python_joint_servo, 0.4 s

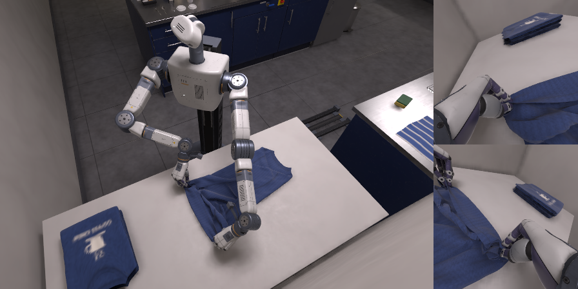R joints 73 10 -104 101 25 -81 124, 513 82 33, 14 26 -96, 96 -25 7, 0, tips 13 36 126, 20 51 126, 3 51 127, -13 46 122, -28 49 109. L joints 67 18 18 13 34 -72 -60, 723 329 33, -10 -27 -96, -84 54 -6, 0, tips 16 -40 125, 22 -51 126, 4 -48 126, -12 -47 122, -28 -49 110. Torso joints 691. Base. Camera 1000 417 1183, -56 -18 -81, -31 95 0
right.servo_j([1.273, 0.179, -1.822, 1.761, 0.441, -1.415, 2.162])
right.gripper.move(0.000)
right.move_thumb(0.013, 0.036, 0.126)
right.move_index(0.020, 0.051, 0.126)
right.move_middle(0.003, 0.051, 0.127)
right.move_ring(-0.013, 0.046, 0.122)
right.move_little(-0.028, 0.049, 0.109)
left.servo_j([1.161, 0.314, 0.321, 0.227, 0.589, -1.255, -1.055])
left.gripper.move(0.000)
left.move_thumb(0.016, -0.040, 0.125)
left.move_index(0.022, -0.051, 0.126)
left.move_middle(0.004, -0.048, 0.126)
left.move_ring(-0.012, -0.047, 0.122)
left.move_little(-0.028, -0.049, 0.110)
torso.move(0.691)
base.move(0.000, 0.000, 0.000)

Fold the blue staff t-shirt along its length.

right.servo_j([1.274, 0.176, -1.820, 1.758, 0.448, -1.418, 2.157])
right.move_thumb(0.017, 0.059, 0.118)
right.move_index(0.020, 0.041, 0.122)
right.move_middle(0.004, 0.044, 0.123)
left.servo_j([1.156, 0.313, 0.322, 0.238, 0.589, -1.260, -1.052])
left.move_thumb(0.016, -0.057, 0.119)
left.move_index(0.020, -0.040, 0.122)
left.move_middle(0.004, -0.044, 0.124)
left.move_little(-0.028, -0.050, 0.109)
base.move(0.043, -0.044, 0.000)
